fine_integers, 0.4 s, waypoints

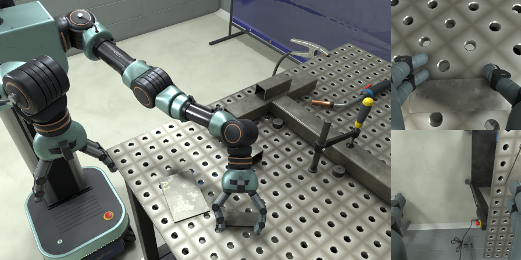R 622 18 234, 0 0 -100, 0 100 0, 126, tips 0 -75 146, 12 74 147, -12 74 147. L 804 318 19, 54 -37 -75, -65 -76 -9, 70, tips 0 44 145, 12 -43 147, -12 -43 146. Camera 1102 -11 763, -60 40 -69, 56 83 -1
62209,1847,23412,-16,-31388,16,12610,0,-7488,14559,1152,7362,14675,-1151,7362,14675,80391,31789,1907,26079,-10128,10180,6994,0,4383,14529,1151,-4295,14678,-1151,-4346,14642

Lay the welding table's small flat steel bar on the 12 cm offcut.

62210,1882,23408,-10,-31377,27,12610,0,-7487,14560,1152,7360,14675,-1151,7360,14675,78532,33248,1944,26602,-10663,8858,7007,0,4382,14567,1152,-4307,14695,-1152,-4246,14642
